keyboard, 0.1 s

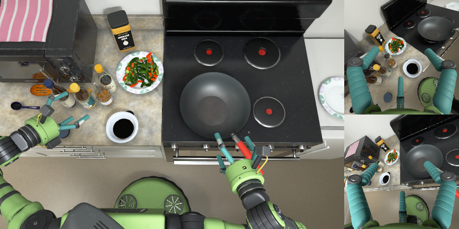R 155 691 134, -20 50 84, 96 -5 26, 102. L -313 732 251, 55 50 67, 83 -26 -49, 102. Camera 1121, -1 95 30, 100 1 0

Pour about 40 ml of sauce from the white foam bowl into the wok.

R> r1 L> r1
